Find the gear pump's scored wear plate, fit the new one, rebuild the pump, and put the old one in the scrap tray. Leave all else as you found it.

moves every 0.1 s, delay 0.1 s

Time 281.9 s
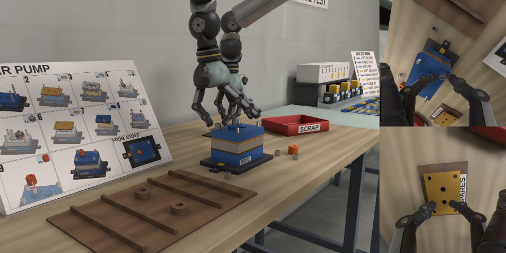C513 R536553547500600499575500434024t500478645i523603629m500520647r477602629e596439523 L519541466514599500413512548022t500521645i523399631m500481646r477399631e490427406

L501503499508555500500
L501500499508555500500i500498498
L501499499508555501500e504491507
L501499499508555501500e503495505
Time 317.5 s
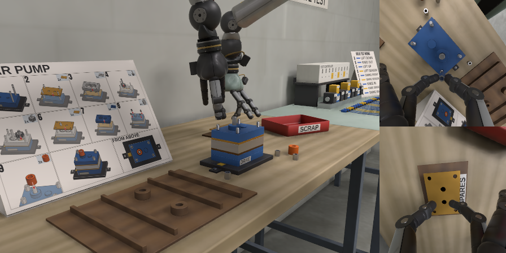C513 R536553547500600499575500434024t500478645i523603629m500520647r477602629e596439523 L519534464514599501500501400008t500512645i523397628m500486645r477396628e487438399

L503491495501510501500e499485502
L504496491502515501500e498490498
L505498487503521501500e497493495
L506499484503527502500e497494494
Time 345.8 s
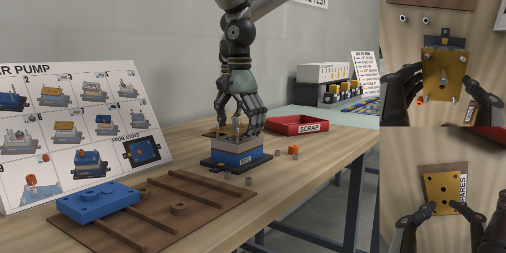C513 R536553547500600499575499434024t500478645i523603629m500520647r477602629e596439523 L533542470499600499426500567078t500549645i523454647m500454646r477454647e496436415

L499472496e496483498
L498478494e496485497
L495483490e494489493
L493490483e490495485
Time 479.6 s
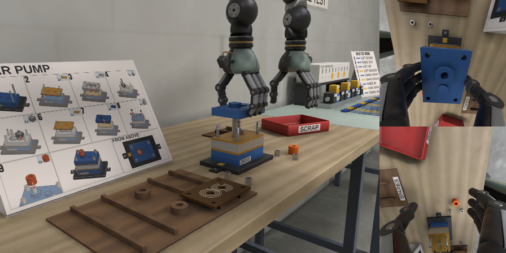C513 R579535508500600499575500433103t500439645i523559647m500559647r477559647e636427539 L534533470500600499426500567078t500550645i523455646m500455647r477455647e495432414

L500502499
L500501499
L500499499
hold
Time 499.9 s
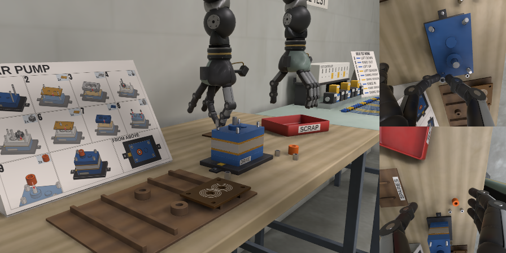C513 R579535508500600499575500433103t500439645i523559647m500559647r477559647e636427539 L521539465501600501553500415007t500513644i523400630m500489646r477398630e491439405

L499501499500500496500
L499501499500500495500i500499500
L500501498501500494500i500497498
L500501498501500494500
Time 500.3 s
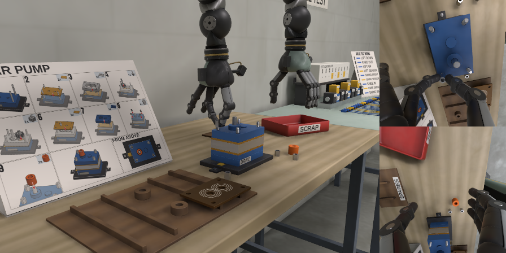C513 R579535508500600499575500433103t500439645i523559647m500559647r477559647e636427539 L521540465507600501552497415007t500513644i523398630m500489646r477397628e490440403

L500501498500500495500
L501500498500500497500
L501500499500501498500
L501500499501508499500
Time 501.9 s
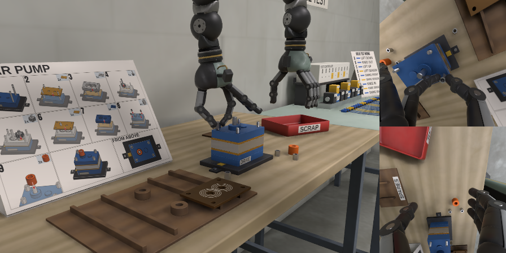C513 R579535508500600499575500433103t500439645i523559647m500559647r477559647e637427539 L519541465513599500401513493007t500514644i523397629m500489646r477397628e491424408

L501500499508554500500e503493505
L501500499507553500500e501499503
L501501499507554500500
L501501499508554500500e502502502
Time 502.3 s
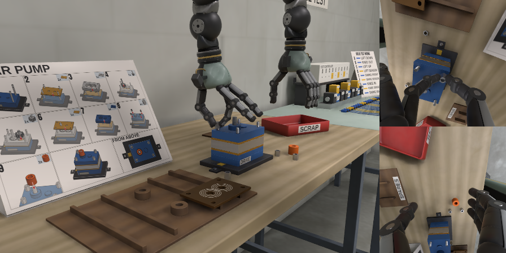C513 R579534508500600499575500433103t500439645i523559647m500559647r477559647e636427539 L519541466513599500421510561007t500514644i523397629m500489646r477397628e492421409

L501501499508554501500e499508498
L501501499508554501500
L501500499507554500500e501502502
L501500500507554500500e501503502
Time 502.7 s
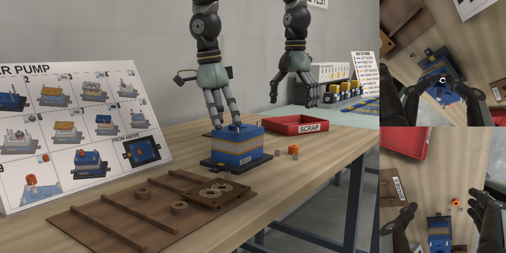C513 R579534508500600499575500433103t500439645i523559647m500559647r477559647e637427539 L520541466512599501503499600007t500514644i523397629m500489646r477397628e492421409

L501500500507554500500e501503502
L501500500508553500500e499505499
L502500500508554500500e499503500
L502500500508554501500e502501503
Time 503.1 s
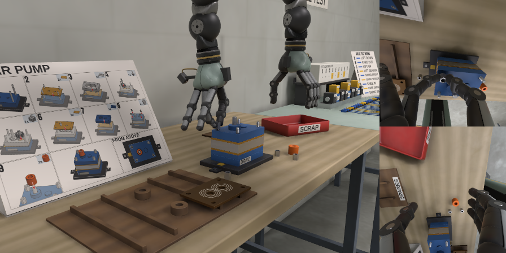C513 R579535508500600499575500433103t500439645i523559647m500559647r477559647e636427539 L520541466513599501575489566007t500514645i523397629m500489645r477397628e492421410

L502500500507552501500
L502500500505539500500
L502500499504523499500
L502500499502511499500
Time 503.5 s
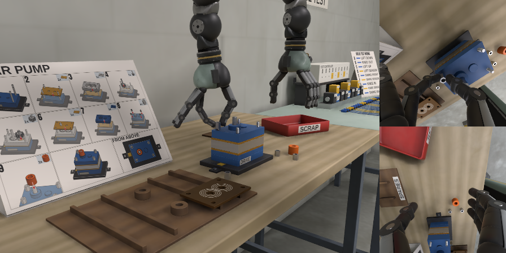C513 R579535508500600499575500433103t500439645i523559647m500559647r477559647e636426539 L520541466513599501599487504008t500514645i523397629m500489645r477397628e493419412

hold
L501500499500500500500
hold
Lt500489496i500498498m500516493
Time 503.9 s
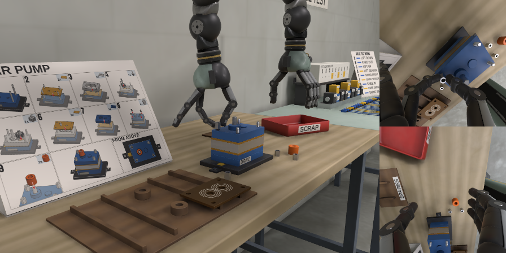C513 R579535508500600499575500433103t500439645i523559647m500559647r477559647e636426539 L520541466513599501599487498007t500514645i523397629m500489645r477397628e494418412

L502499498t500496499i500499499m500506498
L503498497t500501500i500500501m500500501
Lm500499500
L503499497500498500500
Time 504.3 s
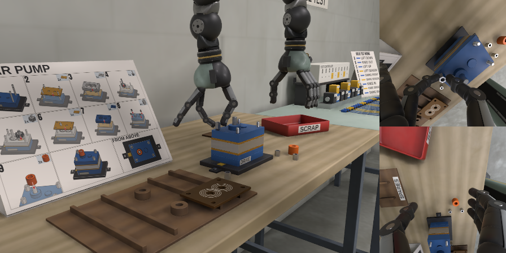C513 R579535508500600499575500433103t500439645i523559647m500559647r477559647e636426539 L521540466513599501599487498012t500515645i523398629m500486647r477397628e493418412

L502499497500493500500t500502500i500500501m500501499
L501500498498486500500t500504500i500499499m500500499
L501500498496469499500t500505500i500500501m500499499
L501499499494453499500i500499500m500499499
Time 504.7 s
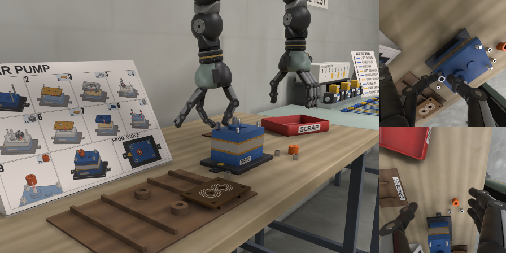C513 R580535508500600499575500433103t500439645i523559647m500559647r477559647e636426539 L521540466513599502596487523018t500518645i523398630m500483646r477397628e492420410

L500499498493446499500t500502500
L499499499492444500500i500499499m500502499
L499500499492445500500
L500500500493446500500m500499500r500500501
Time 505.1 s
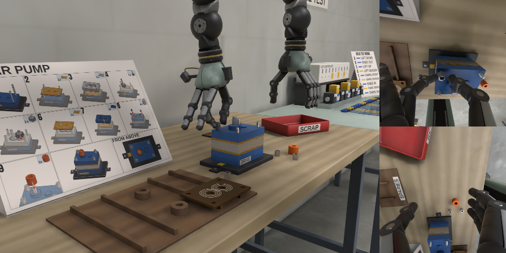C513 R579534508500600499575500433103t500439645i523559647m500559647r477559647e636426539 L521540466513599501547493588019t500520645i523398630m500483645r477397628e490428406

L500499500493445500500m500498501
L499499499493444500500r500501501
L500500498492444499500e499513495
L501500498492446499500
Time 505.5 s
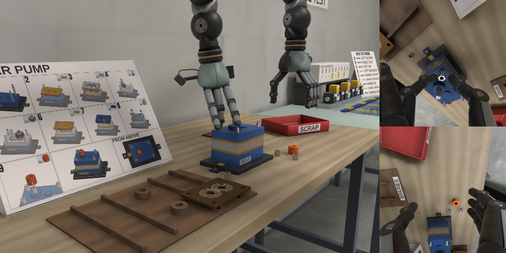C513 R579535508500600499575500433103t500439645i523559647m500559647r477559647e636427539 L520541467513599500465504594021t500520645i523399630m500482646r477397629e489435403

L500497499493446500500
L500495499493445500500t500501500
L500496498492446499500
L500496498492446500500
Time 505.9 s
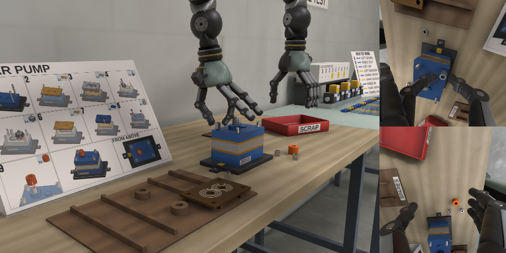C513 R579534508500600499575500433103t500439645i523559647m500559647r477559647e637427539 L520539466514599500408513537022t500520645i523399630m500481646r477397629e489441401

L500497498492445500500e501508497
L501499498493446500500e501501501
L501501498493446500500e501502501
L501503498493445499500e501502502
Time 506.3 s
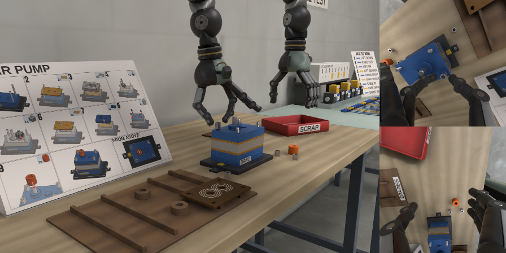C513 R579535508500600499575500433103t500439645i523559647m500559647r477559647e636427539 L519539466514599500411512456022t500521645i523399630m500481646r477397629e489443400

L500504498493444499500e501503501
L500503499493445500500e502507501
L501502498492445500500e501503500
L501500498493445499500
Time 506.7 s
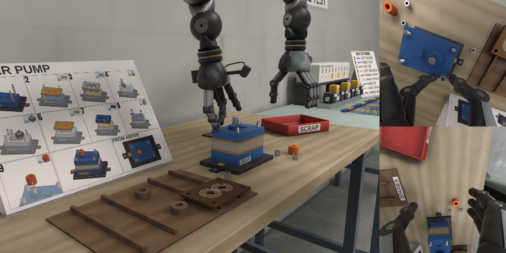C513 R579535508500600499575500433103t500439645i523559647m500559647r477559647e636427539 L520541465514599500475504403022t500521645i523399630m500481646r477397629e489444400

L501498499493445499500e500500500
L501499498493449499500e500498501
L500498499495463500500
L500499498497479500500
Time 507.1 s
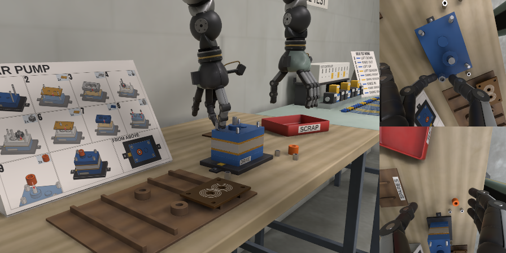C513 R579535508500600499575500433103t500439645i523559647m500559647r477559647e636427539 L520541465514599501545494411022t500521645i523399630m500481646r477397629e489445399

L500499498499491500500
hold
L501499499500500500500
hold
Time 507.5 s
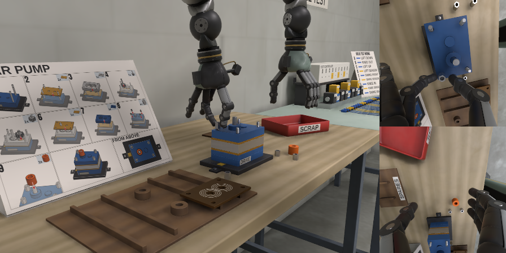C513 R579535508500600499575500433103t500439645i523559647m500559647r477559647e636427539 L520540464514599501553493415022t500521645i523399630m500481646r477397629e489446399

Lt500492500i500497497m500504501r500499499
Lm500510497
hold
Li500497497m500510497
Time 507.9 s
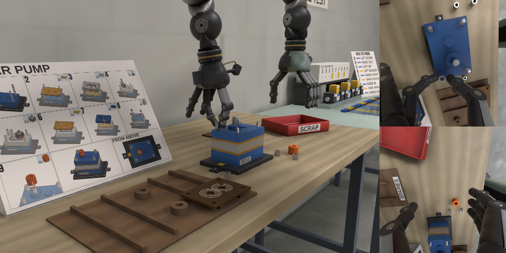C513 R579535508500600499575500433103t500439645i523559647m500559647r477559647e636427539 L520540465514599501553493415011t500515645i523398630m500486646r477396628e489446399

Lm500510496
Lt500497499
Lt500495499
Lt500494498
Lt500493498i500497497
Lt500493497
Lt500493497
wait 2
L500499499501508500500
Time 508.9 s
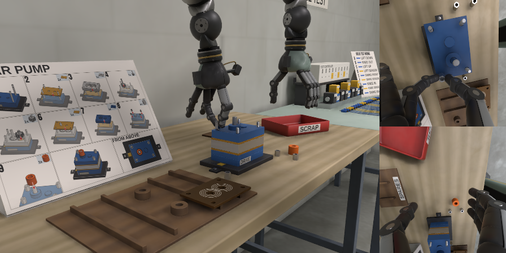C513 R579535508500600499575500433103t500439645i523559647m500559647r477559647e636427539 L520541464514599501553493415009t500513645i523398629m500486646r477396628e489446399

L500499499503519500500
L501499499505534500500
L500499499507547501500e500488507
L500499499508554501500
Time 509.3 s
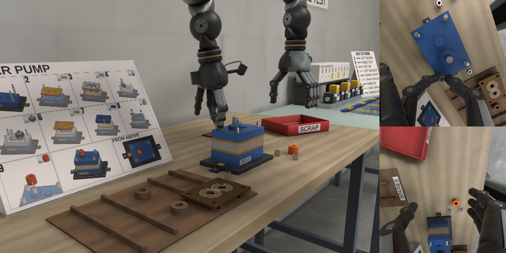C513 R579535508500600499575500433103t500439645i523559647m500559647r477559647e636427539 L520541464515599501517498401009t500513645i523398629m500486646r477396628e489444399

L500499499507554500500t500501500i500497497
L500499500507554500500e501484508
L500499500508554500500i500497497
L500500499508554501500t500498500i500497497
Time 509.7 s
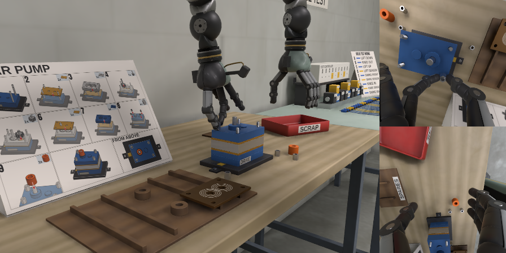C513 R579535508500600499575500433103t500439645i523559647m500559647r477559647e636427539 L519541465515599500431510428010t500515645i523397629m500488645r477396628e489436403

L500499499508554501500t500495499i500497497
L500499499507553500500t500493498e503486508
L499499500507554500500
L500499500508554501500e504483510
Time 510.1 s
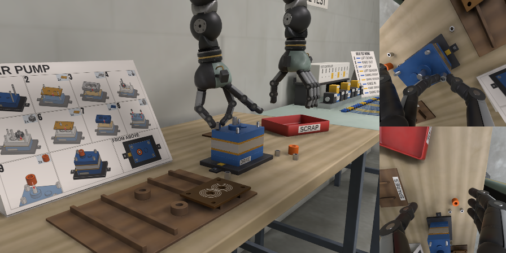C513 R579534508500600499575500433103t500439645i523559647m500559647r477559647e636427539 L519541466514599499401514503009t500515646i523395627m500488645r477396628e490430406

L500499500508554501500
L501499500507554500500
L501499500507555500500
L501499501508554500500
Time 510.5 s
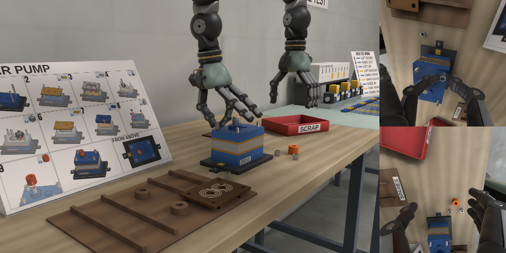C513 R579535508500600499575500433103t500439645i523559647m500559647r477559647e636427539 L520541466513599499436509576009t500514645i523395627m500488645r477396628e492423409

L501499501508554500500e503493505
L502499500508553500500e501497502
L502499500508554500500t500499499e500499501
L502499499508554500500e500501500
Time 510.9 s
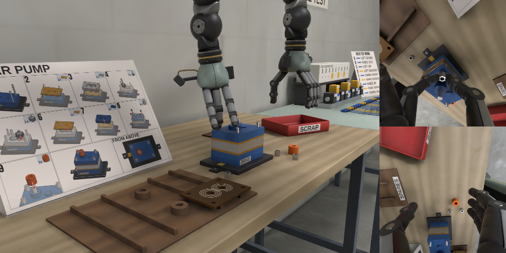C513 R579534508500600499575500433103t500439645i523559647m500559647r477559647e636427539 L520541466513599501512498599009t500514645i523395627m500487645r477396628e492421410

L501499499508555501500t500498498e499502499
L501499499507553501500t500496498e500500501
L501499500507553500500t500494498e499502500
L501499500508554500500t500493498e500505499
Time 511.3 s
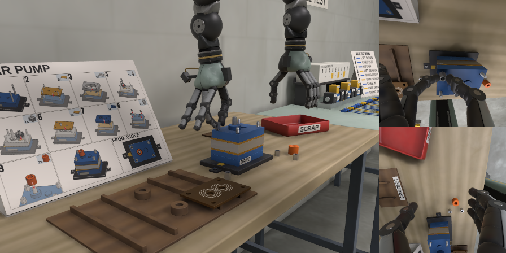C513 R579535508500600499575500433103t500439645i523559647m500559647r477559647e636427539 L521541466513599501581489558009t500514645i523395627m500488645r477396628e492421410

L502499499507552500500e499501500
L502499498505539500500
L502499498504523500500
L502499499502511500500t500499500
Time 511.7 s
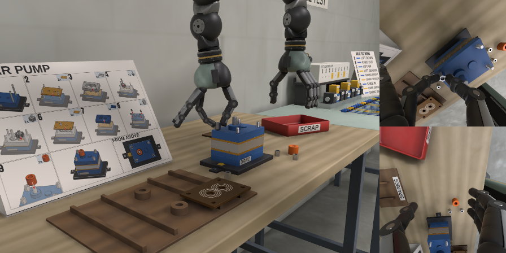C513 R579535508500600499575500433103t500439645i523559647m500559647r477559647e636427539 L521541465513599502599487502009t500514645i523395627m500487645r477396628e492420410

Lt500498500
Lt500498499
Lt500496498
Lt500497498i500499499m500507497
Lt500499499m500502499
Lt500501500i500499500m500499500
hold
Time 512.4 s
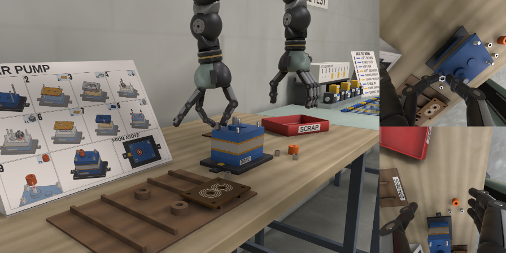C513 R579535508500600499575500433103t500439645i523559647m500559647r477559647e636427539 L521541465513599502599487499011t500514645i523395627m500486645r477396628e493419411

L501500499500498500500t500502501
L501500499499494500500i500499500m500500499
L500500499498487500500t500504501m500498500
L500500499496470499500t500504500m500497500
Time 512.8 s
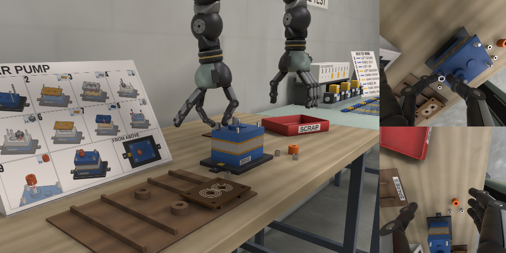C513 R579535508500600499575500433103t500439645i523559647m500559647r477559647e636427539 L521541465513599501599487509015t500516646i523394626m500484645r477396628e492420410

L500500499494453499500m500497500
L500499499493446500500m500499500
L500499498492445500500t500502499i500499500
L500500498492444500500t500503500i500501500m500500501r500501501
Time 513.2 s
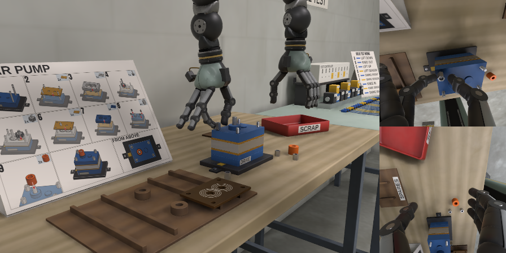C513 R579535508500600499575500433103t500439645i523559647m500559647r477559647e637427539 L521541466513599501572490569020t500519646i523396628m500481645r477396628e491425407

L500500499493445500500t500502499
L499500499493445500500
L499500499493446500500i500500501e500513498
L501499499493446500500i500501501
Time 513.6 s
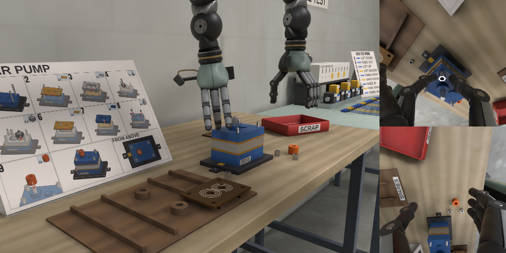C513 R579535508500600499575500433103t500439645i523559647m500559647r477559647e636427539 L520541467512599501485501599022t500521645i523397628m500481646r477397629e489434404

L501498499493445499500i500500501
L500497498492445499500
L500495498492445500500t500499500i500497498
L500496499493445500500
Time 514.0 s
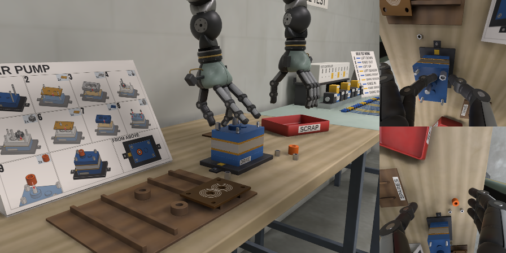C513 R579535508500600499575500433103t500439645i523559647m500559647r477559647e636427539 L520540466513599500417511554022t500521645i523398630m500481646r477397629e489440401

L501497498493445499500i500499499e501510498
L500498497492445499500e501502501
L500499498492445500500e501500501
L501501498493445500500e501502502
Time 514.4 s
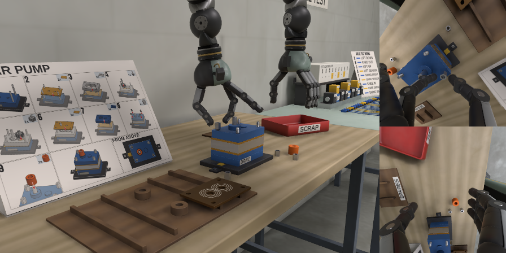C513 R579534508500600499575500433103t500439645i523559647m500559647r477559647e636427539 L519539466514599500405513472022t500520645i523397629m500481646r477397629e489443400

L501503499493445500500e501503501
L501503499493445499500
L501502498493445499500e501503501
L500501497492445499500
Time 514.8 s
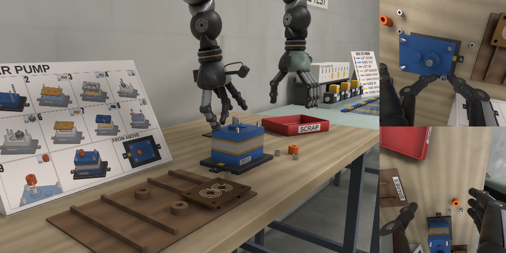C513 R579535508500600499575500433103t500439645i523559647m500559647r477559647e636427539 L520541465514599500458506409022t500520645i523397629m500481646r477397629e489444399

L501499499492445500500e501500501
L501500498493446500500e500499501
L501499498493448500500
L501499498495463500500
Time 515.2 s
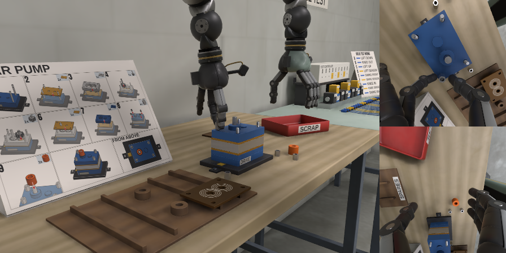C513 R579535508500600499575500433103t500439645i523559647m500559647r477559647e636427539 L520541464514599501539495408022t500520645i523397629m500481646r477397629e489446399

L501500499498480500500
L501500499499491500500
hold
hold
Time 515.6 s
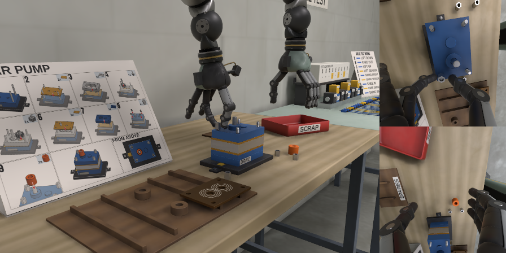C513 R579535508500600499575500433103t500439645i523559647m500559647r477559647e636427539 L521541464514599501556493417022t500520645i523397629m500481646r477397629e490447399

hold
Lt500493500i500499499m500509497r500499499
hold
Lm500510496
Lm500509496
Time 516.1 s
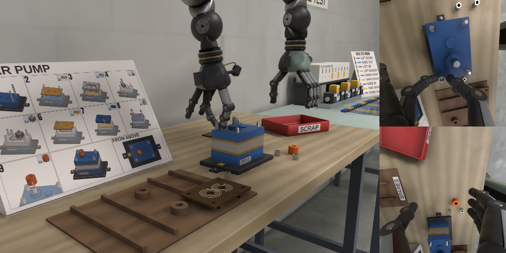C513 R579535508500600499575500433103t500439645i523559647m500559647r477559647e636427539 L521541465514599501556493417012t500515645i523397628m500486645r477396628e490447399

Lm500509496
Lt500498501
Lt500497500
Lt500496500
Lt500496500
Lt500496499
Lt500496498
hold
L500499498501501500500
L500498498502508500500
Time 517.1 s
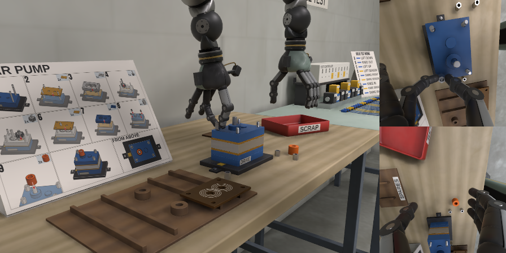C513 R579535508500600499575500433103t500439645i523559647m500559647r477559647e637427539 L521541465514599501555493417009t500512645i523396628m500486644r477396628e489447398

L499498499503519500500
L499498499505534500500e499489505
L500498499507547500500
L500498498507553500500
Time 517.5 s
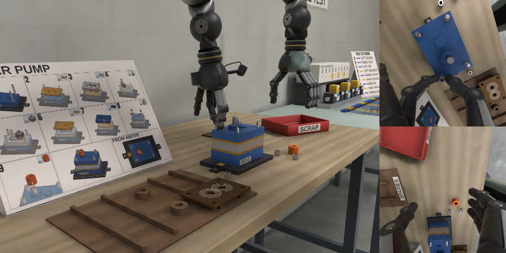C513 R579535508500600499575500433103t500439645i523559647m500559647r477559647e637427539 L520541465515599501510500400009t500513645i523396628m500486644r477396628e489444399

L499498499508555501500
L499499499508554501500e500484506
L500499500508554501500t500499499
L500499500508555500500
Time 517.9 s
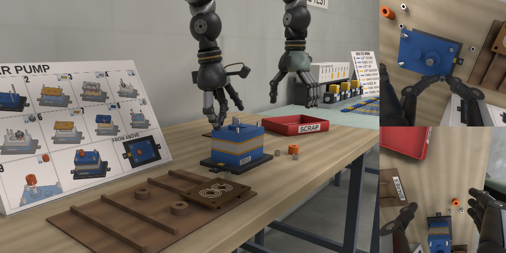C513 R579534508500600499575500433103t500439645i523559647m500559647r477559647e636427539 L519541465514599500433510426010t500514645i523396628m500487644r477396628e489438402

L499499500507554500500
L499500500508555501500t500496498e503485510
L499500500508555501500t500494497
L500499500508554500500t500492497
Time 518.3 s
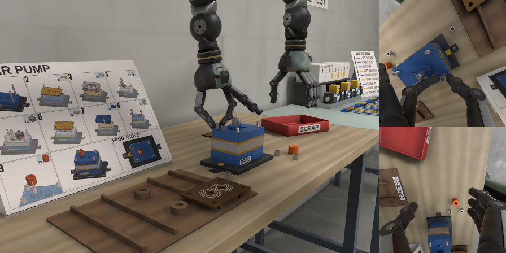C513 R579534508500600499575500433103t500439645i523559647m500559647r477559647e636426539 L519541466514599500401514501010t500514645i523396628m500487644r477396628e490431405

L500499500508555500500
L501499500508555501500e505484509
L501498500508555501500
L501498500508554500500
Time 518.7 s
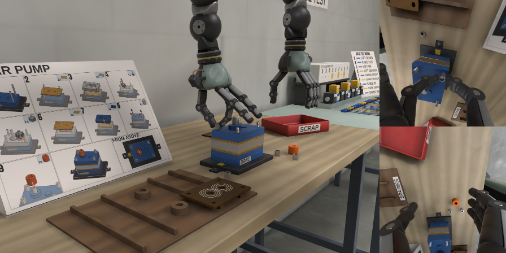C513 R579535508500600499575500433103t500439645i523559647m500559647r477559647e636426539 L519541466513599500434508575009t500513645i523396628m500486644r477396628e491425408

L501499499508555500500
L501499499508554501500e503493505
L501498499508554501500e502499502
L501498499507553500500e499504499
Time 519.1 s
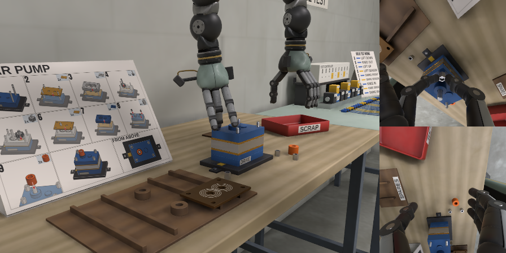C513 R579535508500600499575500433103t500439645i523559647m500559647r477559647e636426539 L520541466513599501511497599009t500513645i523396628m500486644r477396628e492421410

L501499499507554500500
L501499499508555500500e500502500
L502499499508555501500
L501499498508554501500e501500501
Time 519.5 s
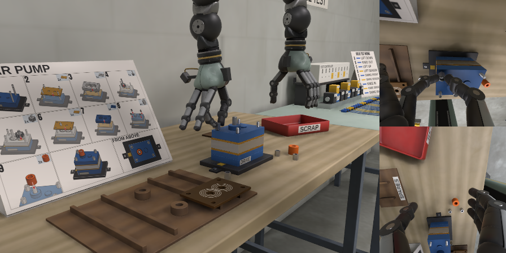C513 R579535508500600499575500433103t500439645i523559647m500559647r477559647e636427539 L521541466513599501581489558009t500513645i523396628m500486644r477396628e492421410

L501499498507551500500
L501500498505538500500
L501499499504524500500
L501499498502512500500
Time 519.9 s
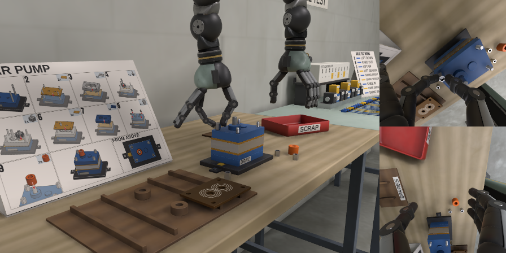C513 R579534508500600499575500433103t500439645i523559647m500559647r477559647e637427539 L521541465514599502599486502009t500513645i523396628m500486644r477396628e493418411

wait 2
Lt500500501m500506498
Lt500500501m500502499
Lt500500499m500499500
L501499499500498500500t500500499
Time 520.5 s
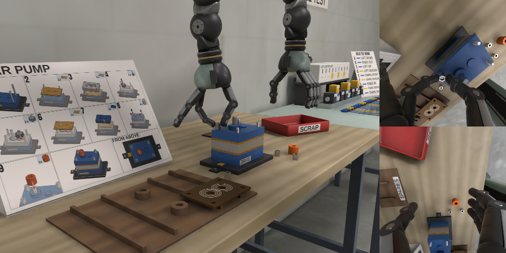C513 R579535508500600499575500433103t500439645i523559647m500559647r477559647e637427539 L521541465514599502599486499011t500514645i523396628m500485644r477396628e493418411

L501499499499494500500t500501499m500499500
L500500499498487500500
L500500499496470500500t500502500m500499500
L499500498494453499500
